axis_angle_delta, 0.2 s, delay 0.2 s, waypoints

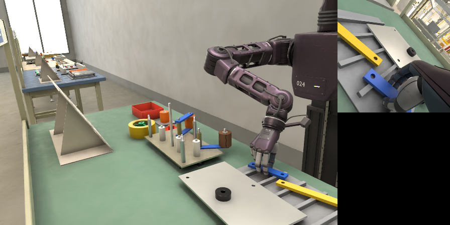R 414 101 29, 0 1 -100, 96 28 0, 23, tips 13 21 105, 20 56 106, 5 56 106, -9 35 47, -18 35 43. Base. Camera 968 615 445, -42 -86 -30, -89 46 -7

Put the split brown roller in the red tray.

position: 0.0 -1.4 3.0; rotation: -0.17 -0.03 0.98 0.5; gripper: 6.6; thumb: 0.0 -2.2 0.0; index: 0.0 2.3 -0.1; middle: 0.0 2.2 0.0; ring: 0.0 -0.1 0.5; little: 0.0 -0.2 0.4
base: 0.0 0.0 0.0
